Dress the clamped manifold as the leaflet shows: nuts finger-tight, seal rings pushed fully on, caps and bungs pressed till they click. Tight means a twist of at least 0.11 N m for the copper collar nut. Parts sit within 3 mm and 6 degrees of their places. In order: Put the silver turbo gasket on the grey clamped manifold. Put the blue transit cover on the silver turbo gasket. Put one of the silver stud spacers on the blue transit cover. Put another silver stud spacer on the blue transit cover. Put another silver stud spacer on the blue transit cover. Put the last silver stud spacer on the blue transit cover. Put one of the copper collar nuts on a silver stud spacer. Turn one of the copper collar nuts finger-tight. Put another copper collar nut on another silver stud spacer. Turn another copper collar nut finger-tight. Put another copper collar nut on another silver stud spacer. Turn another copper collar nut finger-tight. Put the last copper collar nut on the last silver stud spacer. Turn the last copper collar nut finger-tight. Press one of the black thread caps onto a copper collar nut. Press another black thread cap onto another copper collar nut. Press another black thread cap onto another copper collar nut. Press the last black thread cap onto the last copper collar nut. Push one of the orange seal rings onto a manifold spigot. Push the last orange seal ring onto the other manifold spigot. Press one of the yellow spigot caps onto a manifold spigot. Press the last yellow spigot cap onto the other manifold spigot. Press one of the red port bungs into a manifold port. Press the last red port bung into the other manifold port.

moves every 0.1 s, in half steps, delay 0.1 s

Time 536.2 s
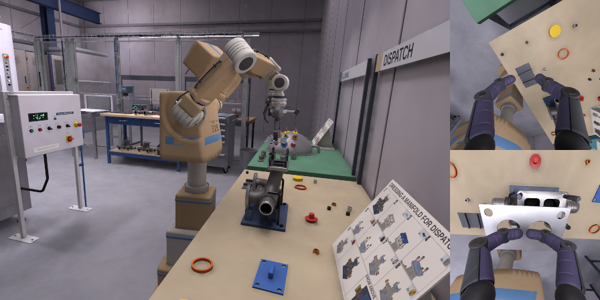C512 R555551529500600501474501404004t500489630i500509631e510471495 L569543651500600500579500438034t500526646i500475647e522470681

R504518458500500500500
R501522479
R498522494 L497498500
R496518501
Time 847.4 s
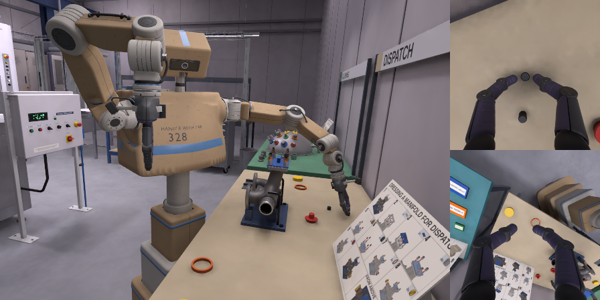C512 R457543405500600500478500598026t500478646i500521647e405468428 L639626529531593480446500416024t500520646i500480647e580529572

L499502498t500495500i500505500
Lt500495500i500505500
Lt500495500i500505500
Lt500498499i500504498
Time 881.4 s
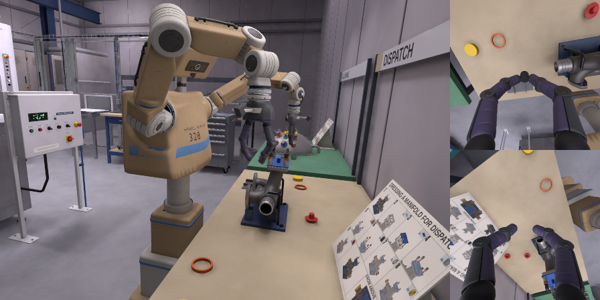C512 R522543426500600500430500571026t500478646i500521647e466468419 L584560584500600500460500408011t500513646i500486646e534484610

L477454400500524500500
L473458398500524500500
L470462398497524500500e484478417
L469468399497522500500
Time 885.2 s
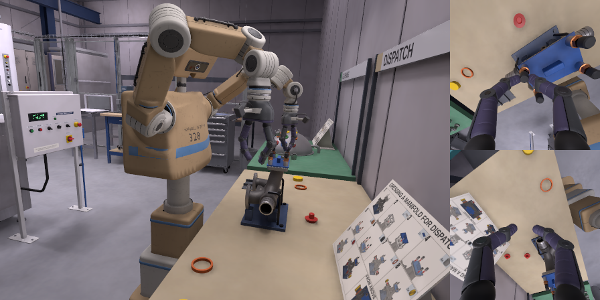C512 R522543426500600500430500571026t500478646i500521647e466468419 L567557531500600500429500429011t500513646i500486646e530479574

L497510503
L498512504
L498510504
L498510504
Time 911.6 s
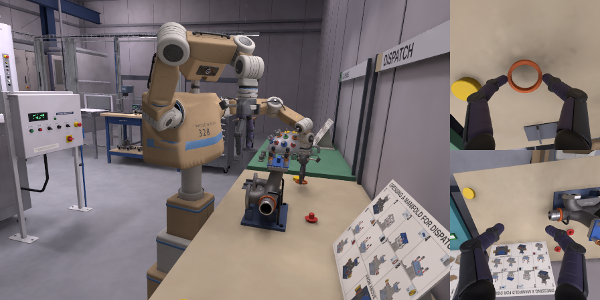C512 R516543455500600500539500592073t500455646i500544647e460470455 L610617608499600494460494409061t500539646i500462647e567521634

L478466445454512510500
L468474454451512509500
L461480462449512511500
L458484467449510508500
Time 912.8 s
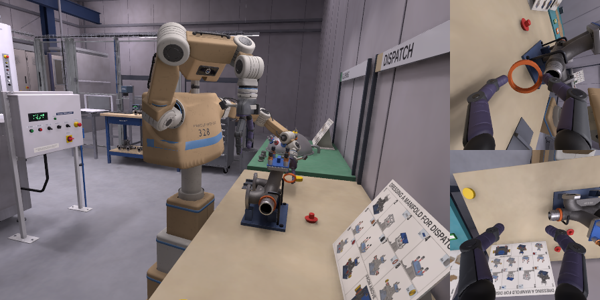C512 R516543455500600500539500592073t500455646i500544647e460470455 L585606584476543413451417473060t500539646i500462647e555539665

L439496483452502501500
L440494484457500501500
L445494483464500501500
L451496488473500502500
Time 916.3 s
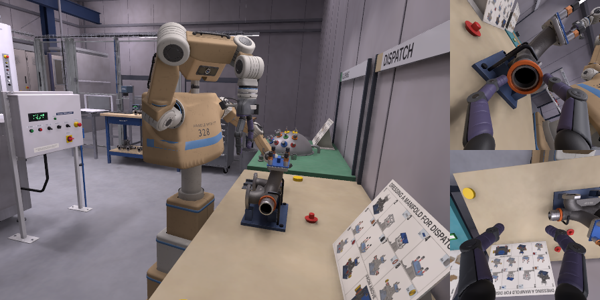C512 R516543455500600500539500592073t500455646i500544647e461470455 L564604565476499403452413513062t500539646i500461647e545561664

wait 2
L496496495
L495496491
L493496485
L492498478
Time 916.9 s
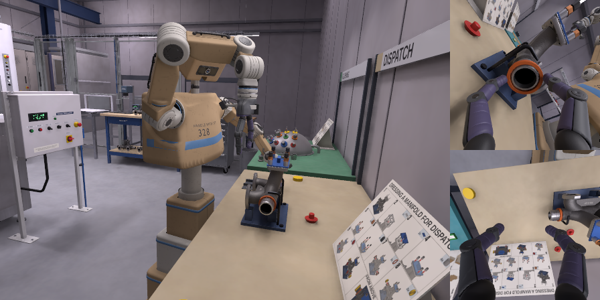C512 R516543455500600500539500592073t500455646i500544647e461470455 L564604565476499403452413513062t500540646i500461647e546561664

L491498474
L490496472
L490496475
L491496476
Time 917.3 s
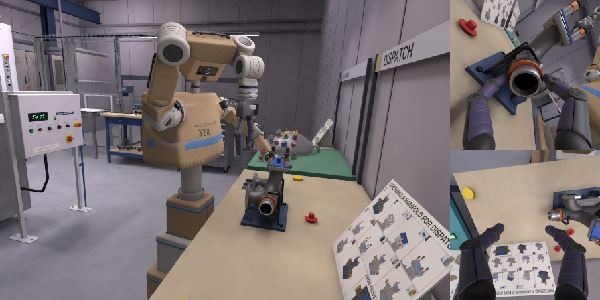C512 R516543455500600500539500592073t500455646i500544647e461470455 L562604559476499403452413513062t500540646i500461647e546563661

L493498482
L494498487
L496498493
L496496495
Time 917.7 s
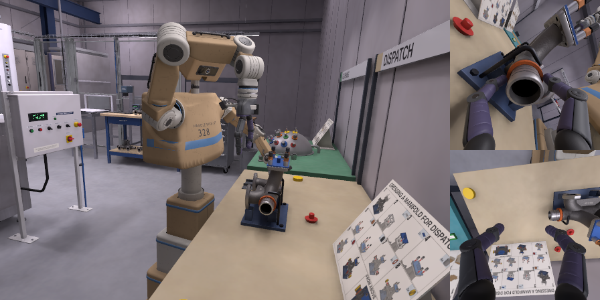C512 R516543455500600500539500592073t500455646i500544647e461470455 L561604555476499403452413513062t500540646i500461647e547564659

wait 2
L497498500
L498496501t500499500i500502500
Li500501500
Lt500501500i500499500
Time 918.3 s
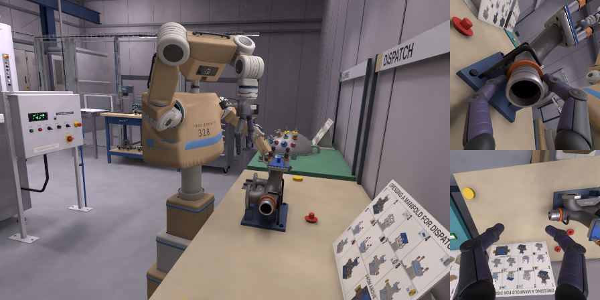C512 R516543455500600500539500592073t500455646i500544647e461470455 L561604555476499403452413513063t500540646i500461647e547564659

Lt500503500i500497500
Lt500505500i500495500
hold
hold
hold
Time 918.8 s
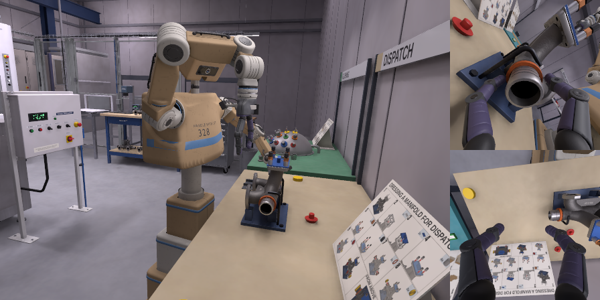C512 R516543455500600500539500592073t500455646i500544647e461470455 L561604555476499403452413513072t500544647i500456647e547564659

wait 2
L498498507
L500498513
L501498520
L503496526
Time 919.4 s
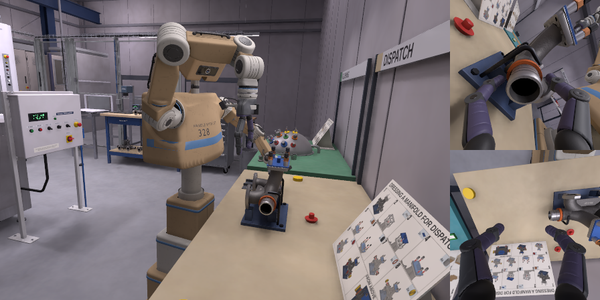C512 R516543455500600500539500592073t500455646i500544647e461470455 L562604556476500403452413512073t500545647i500456647e547563659

L509496542
L517498556502500499500t500499500i500501500
L534498570510500500500t500500499
L552498576520500499500
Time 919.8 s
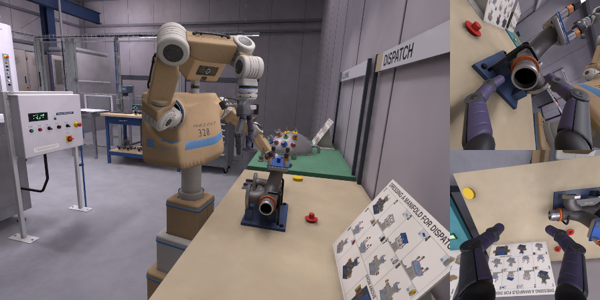C512 R516543455500600500539500592073t500455646i500544647e461470455 L565604567476501403452413511072t500544646i500456647e546561664

L569500578533500499500
L575502570543500499500i500500499
L573500564548498499500
L566500562552496497500
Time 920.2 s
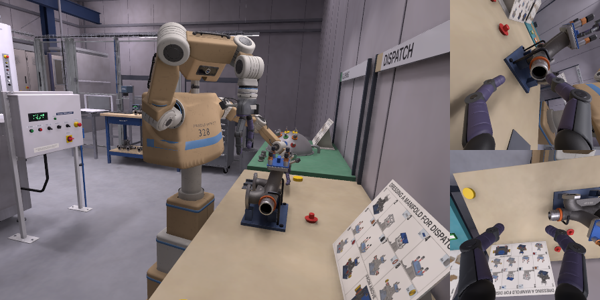C512 R516543455500600500539500592073t500455646i500544647e461470455 L580605583477526406451413488072t500545646i500457647e549549668

L561500561552496497500
L557500560553496498500
L553500558553494498500
L550502558553494495500
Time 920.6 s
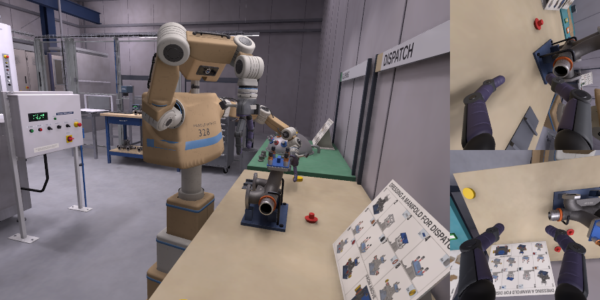C512 R516543455500600500539500592073t500455646i500544647e461470455 L594607597481559421452425456072t500545646i500456646e555535666

L545502559552494494500
L545502561552494494500
L542504564552492494500
L541504569553490493500
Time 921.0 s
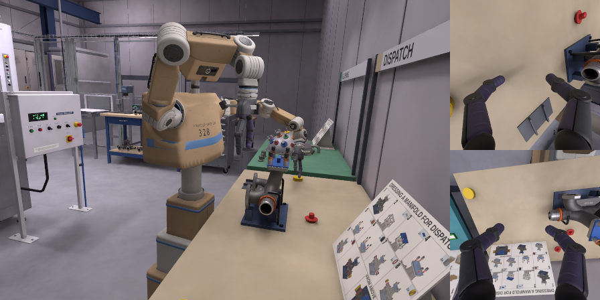C512 R516543455500600500539500592073t500455646i500544647e461470455 L605609611487584447453448429072t500545646i500456646e560525659

L537506573552490491500
L533506581552492491500
L526508582545492492500
L516508577539492491500
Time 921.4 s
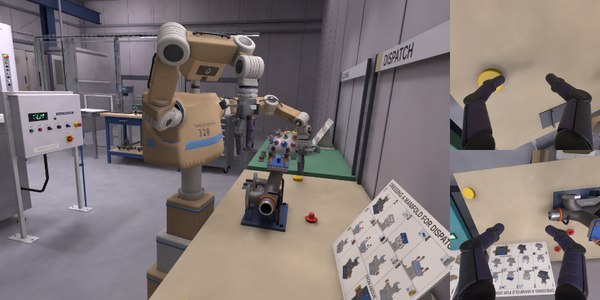C512 R516543455500600500539500592073t500455646i500544647e460470455 L613611629495598479457479412072t500545646i500456646e563519650

L507508569531494493500
L500506554522498495500
L495504538515498496500
L494500521509498498500
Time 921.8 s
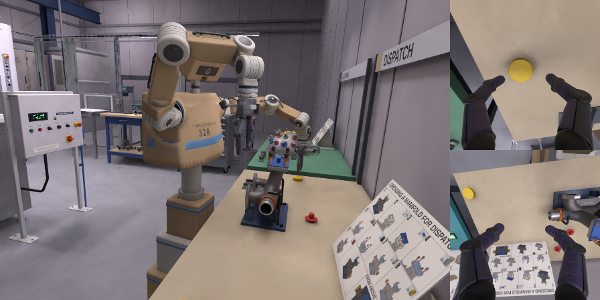C512 R516543455500600500539500592073t500455646i500544647e460470455 L615613643500600498460498408072t500545646i500456646e564519649

hold
hold
hold
L494504499
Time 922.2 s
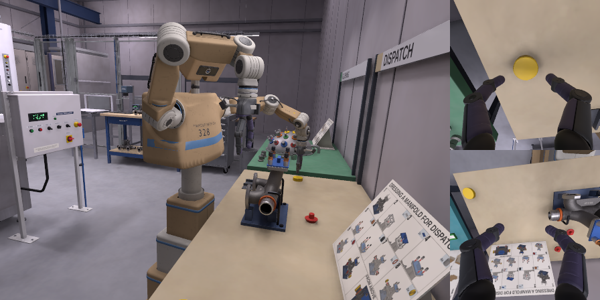C512 R516543455500600500539500592073t500455646i500544647e460470455 L615614645500600500461500408072t500545646i500456646e563519649

L494514499
L496528498
L496540498
L496542498
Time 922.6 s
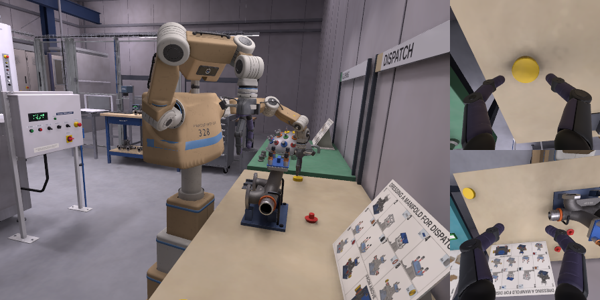C512 R516543455500600500539500592073t500455646i500544647e460470455 L614619645500600500461500408072t500545646i500456646e564521649

L496536498t500495500i500505500
L496524498
L496512498t500495500i500505500
Lt500495500i500505500
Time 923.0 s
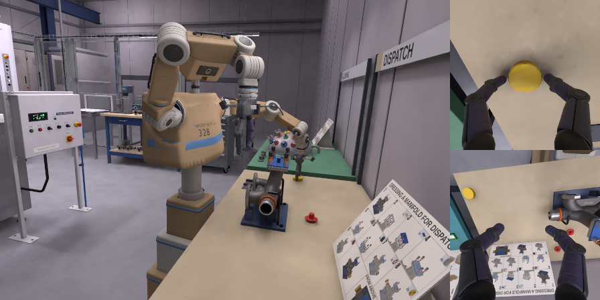C512 R516543455500600500539500592073t500455646i500544647e460470455 L614626645500600500461500408064t500541646i500460646e564527647

Lt500495500i500505500
Lt500495500i500505500
Lt500496500i500505500
Lt500496500i500507500
Lt500486498i500521496
Lt500477494i500534490
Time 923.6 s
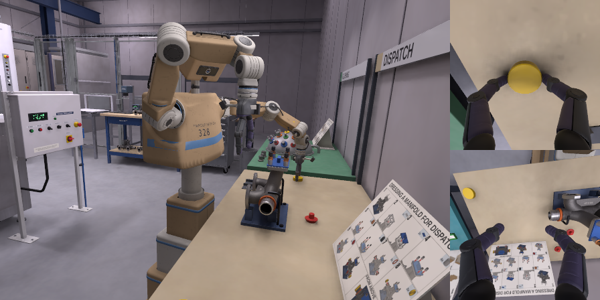C512 R516543455500600500539500592073t500455646i500544647e460470455 L614627645500600500461500408054t500535646i500465647e564528647

L494494499t500475493i500536488
L494490499t500474492i500537487
L494480499
L494470499500502500500
L498458494497504500500
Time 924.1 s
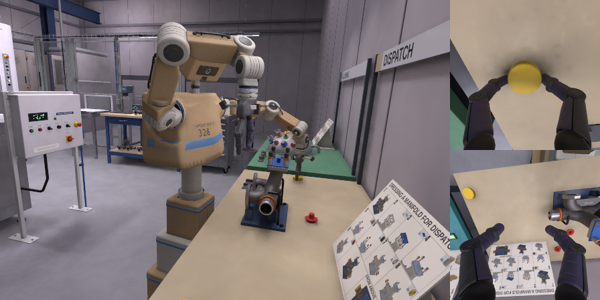C512 R516543455500600500539500592073t500455646i500544647e460470455 L614625645500600500461500408052t500534646i500466646e564526648

L499448480491506502500
L495450450475512505500
L488460419462522508500
L477468415454526507500
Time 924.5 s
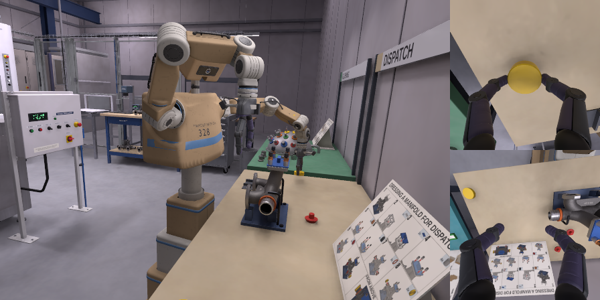C512 R516543455500600500539500592073t500455646i500544647e460470455 L614616639499600491456492411052t500534646i500466646e563520649

L468476423450528505500
L461482431448528503500
L458486439447526502500
L456486443446524500500
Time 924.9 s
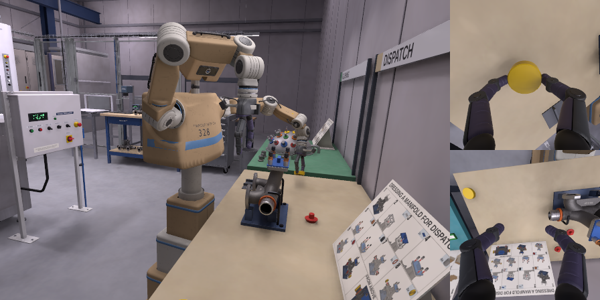C512 R516543455500600500539500592073t500455646i500544647e460470455 L608611621490591459440461430052t500534646i500466646e562521655

L452488444445522496500
L450490448445520493500
L448492449445520493500
L445492449444518492500
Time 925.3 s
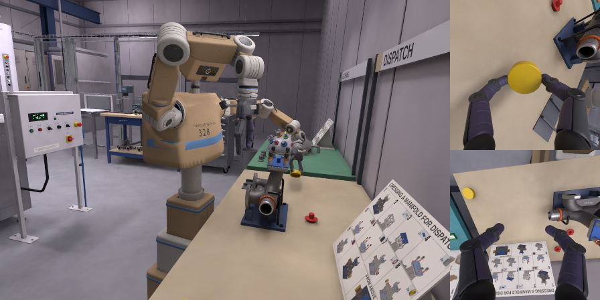C512 R516543455500600500539500592073t500455646i500544647e460470455 L599608608482569430429441460052t500534646i500466646e558527663

L441492450441514488500
L437492451441512488500
L433492449443510487500e474582503
L431494450446506487500e475582495
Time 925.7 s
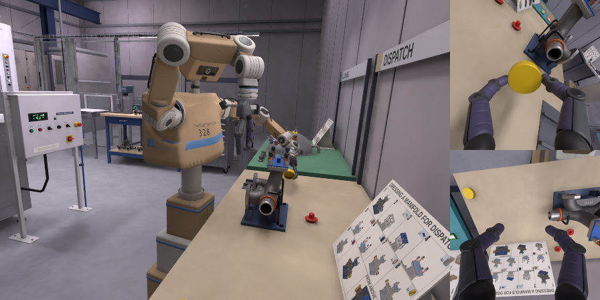C512 R516543455500600500539500592073t500455646i500544647e461470455 L587606597476538411422438495052t500534646i500466646e553539668

L428494453451502488500e474580490
L437494461461500490500e477566488
L446494469471500493500e483550488
L458496477480500498500e488534489
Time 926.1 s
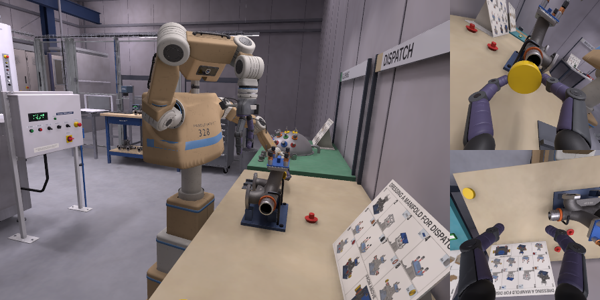C512 R516543455500600500539500592073t500455646i500544647e461470455 L574604587475509404417447517052t500534646i500466646e548553667

L475496485489500499500
hold
L493498498
hold
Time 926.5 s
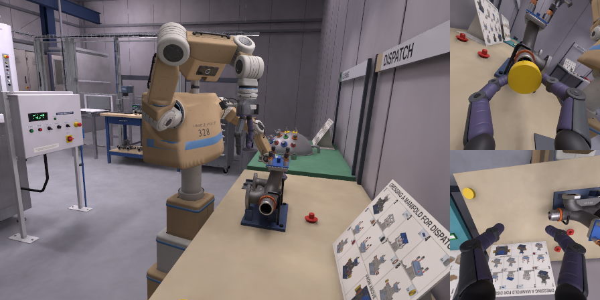C512 R516543455500600500539500592073t500455646i500544647e461470455 L569604584475500403416450522052t500534646i500466646e547558666

L497496500
hold
L495496494
L494498487
L491498476e513498481
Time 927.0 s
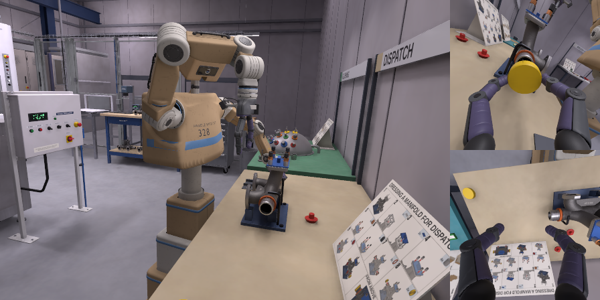C512 R516543455500600500539500592073t500455646i500544647e461470455 L568604583475500403416450522052t500534646i500466646e547557666

L488496466502500499500
L488496460
L488496460503500500500
L488496463
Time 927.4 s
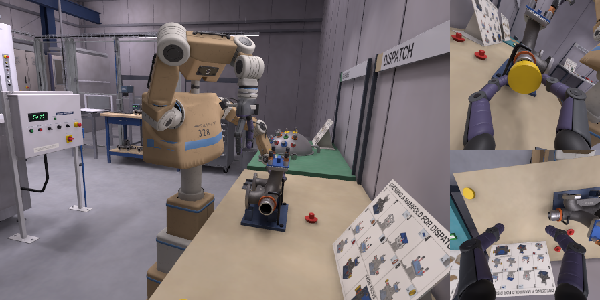C512 R516543455500600500539500592073t500455646i500544647e461470455 L567604577475500403416451522052t500534646i500466646e550557662

L489496468
L490498475
L492496478
L492496481
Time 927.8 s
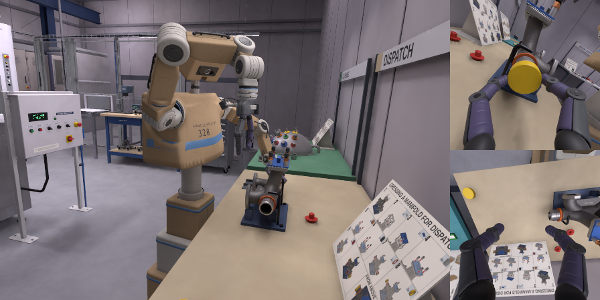C512 R516543455500600500539500592073t500455646i500544647e461470455 L565604570475501403416450521052t500534646i500466646e552556660

L492496484
L494498487
L497498490
L495496494
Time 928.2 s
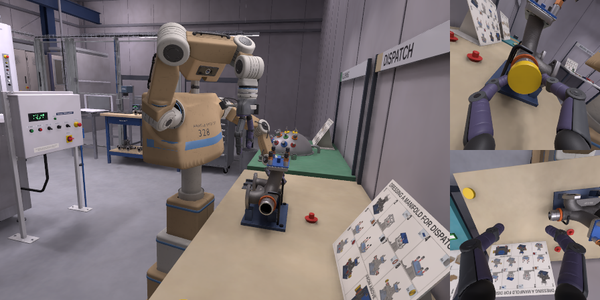C512 R516543455500600500539500592073t500455646i500544647e461470455 L564604566475501403416450521052t500534646i500466646e553556658

L496496495
hold
hold
L497496500
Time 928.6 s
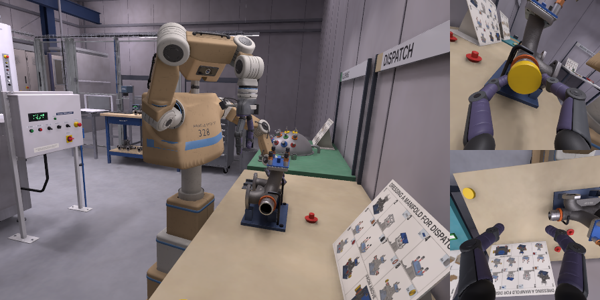C512 R516543455500600500539500592073t500455646i500544647e461470455 L564604565475501403416450521052t500534646i500466646e553556657

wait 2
L496496498
hold
L495496494
L495496491
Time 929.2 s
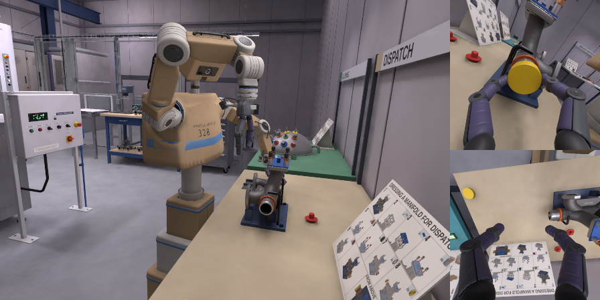C512 R516543455500600500539500592073t500455646i500544647e461470455 L563604565475502403416450521052t500534646i500465646e553556657

L495496488
L495496488
L494496487
L493496482
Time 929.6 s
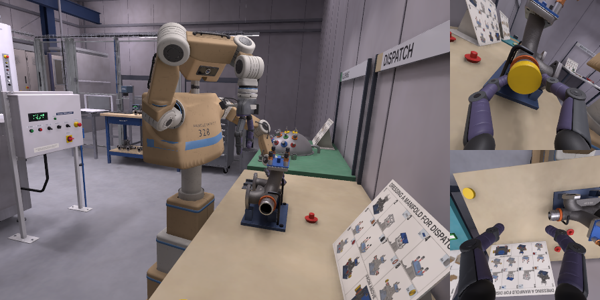C512 R516543455500600500539500592073t500455646i500544647e461470455 L563604563475501403416450521052t500534645i500465646e553556657

L492496481
L492496478
hold
L491496479
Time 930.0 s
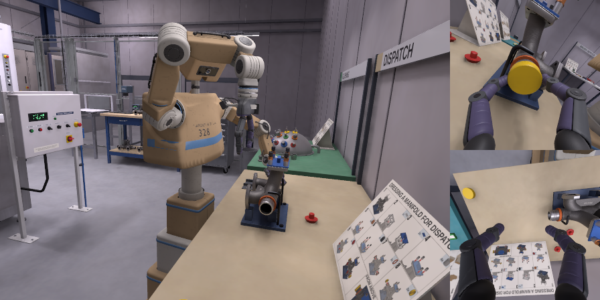C512 R517543456500600500539500592073t500455646i500544647e461470455 L563604563475502403416450521052t500534645i500466646e554556656

hold
hold
L494496492
L497498505t500480496i500528493
L497500505t500493499i500510499
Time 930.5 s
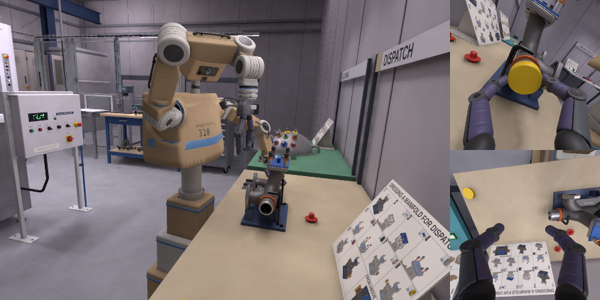C512 R516543455500600500539500592073t500455646i500544647e461470455 L563604563475501403416450521052t500534645i500466646e554556656

Lt500501500i500499500
Lt500503500i500497500
Lt500505500i500496500
L496498501t500508500i500493500
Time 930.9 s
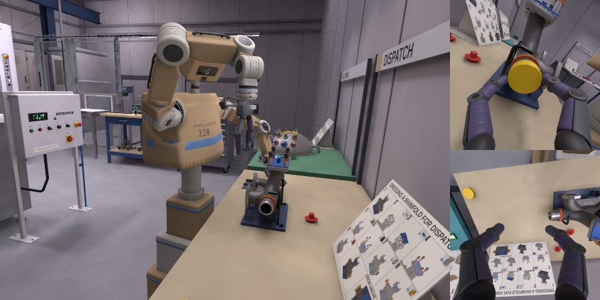C512 R516543455500600500539500592073t500455646i500544647e461470455 L563604563475501403416450521058t500537645i500463646e553556656

Lt500506500
Li500496500
Li500499500
Lt500500501
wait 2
L498498507
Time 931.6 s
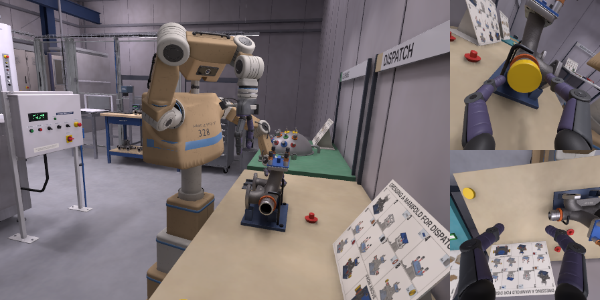C512 R516543455500600500539500592073t500455646i500544647e461470455 L563604564475501403416450521070t500544646i500457646e553556657

L499500514
L501498523
L507496533501500502500
L519492552508500506500
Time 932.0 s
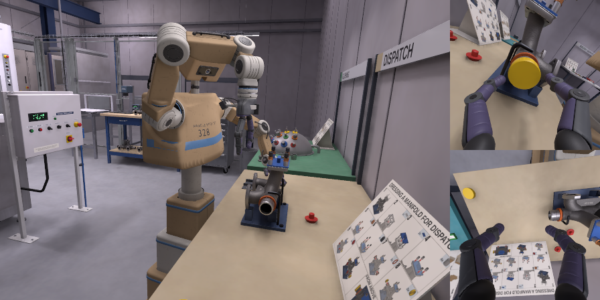C512 R516543455500600500539500592073t500455646i500544647e461470455 L563605567475502403416450521070t500543646i500457646e552556658

L533488566519498513500
L553476565533496525500
L571462555546494534500
L580452543554490541500
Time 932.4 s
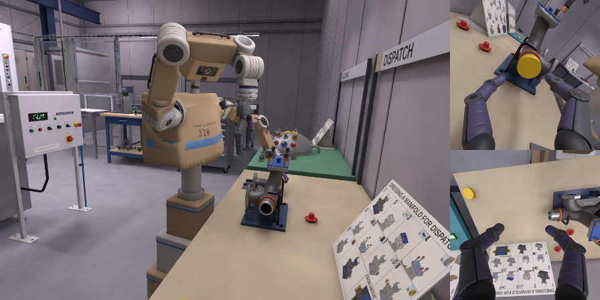C512 R516543455500600500539500592073t500455646i500544647e461470455 L571603579476512404422439512070t500543646i500457646e552547666

L581446532560484541500
L574442524561478540500e512406493
L565438519562474537500e514422486
L558432517560468536500e515424467
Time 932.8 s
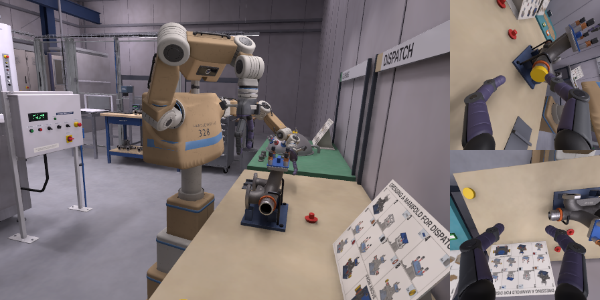C512 R516543455499600500539500592073t500455646i500544647e461470455 L589593588478544413446420474070t500543646i500457646e555527668

L550426513561464533500e520422452
L540422514561460530500e520424439
L524418511558458527500e517424432
L506412511557454523500
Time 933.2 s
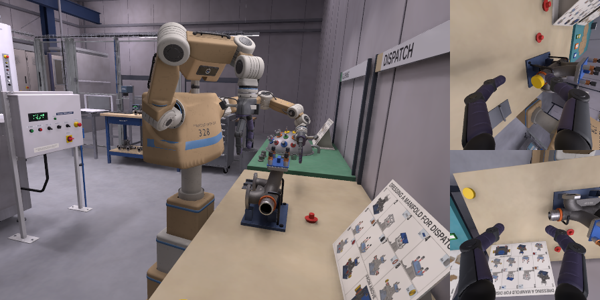C512 R516543455499600500539500592073t500455646i500544647e461470455 L601579592484573433480431430069t500543646i500457646e557511661

L490408513559450519500
L467410517557448513500
L447414515554446510500e474414446
L432420515551446505500e461410452
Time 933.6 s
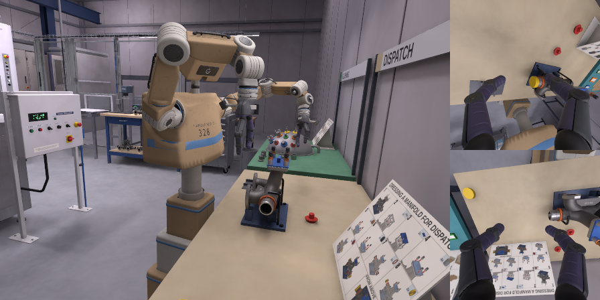C512 R516543455499600500539500592073t500455646i500544647e460470455 L600561597492592462519464408069t500543646i500458646e556493651

L425430515545450502500e452414457
L429446517536462499500e452428464
L438462512527472498500e456444471
L454476510517482499500e468462477
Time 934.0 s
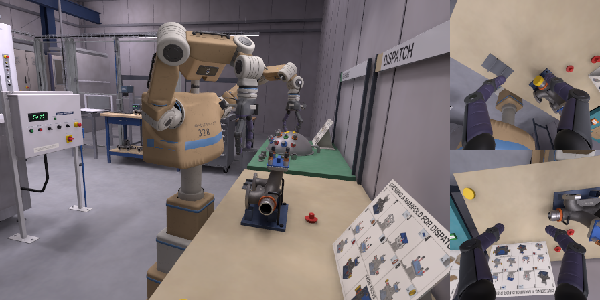C512 R516543455500600500539500592073t500455646i500544647e461470455 L585547601499600491553493415069t500543646i500457646e545476645

L471486506508492501500e482480484
L487494503504498502500
hold
L497498500500500500500
